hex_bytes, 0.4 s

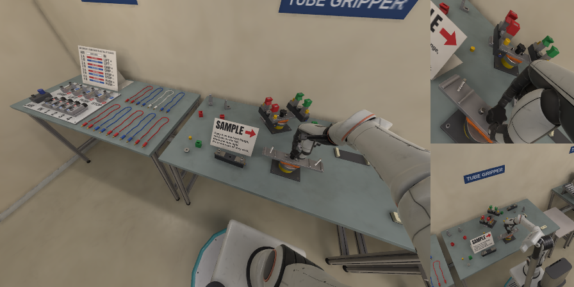R 364 511 393, 0 100 -1, 14 1 99, 21, tips 22 36 177, 22 94 178, 9 64 89, -15 61 79, -31 60 72. Base. Camera 643, 0 76 65, 100 0 0

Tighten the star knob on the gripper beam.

7FC7B07F38BF8137FFBFB8007917FF7FE8808008017E08AC8067C988C8047D7872800800800
